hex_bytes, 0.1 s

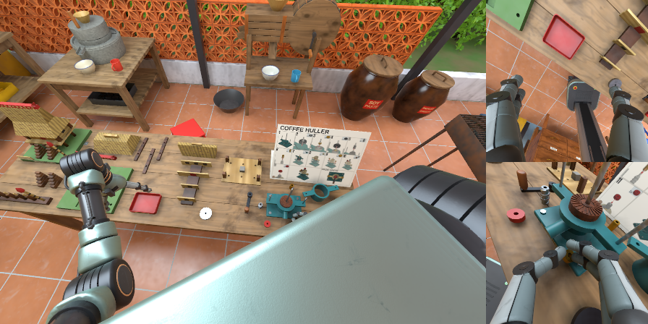R 244 885 254, -53 54 65, 61 -28 74, 3, tips 0 -10 145, 12 7 145, -12 14 146. L -429 669 270, 0 100 0, 90 0 44, 126, tips 0 75 145, 12 -74 147, -12 -74 147. Base. Head -26 57. Camera 1680, 0 84 54, 100 0 0

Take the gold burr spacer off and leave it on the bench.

8007DD7F0800800800FC080080080080080080D800800800800800800800800800000800800800800800800800800800800800800800800
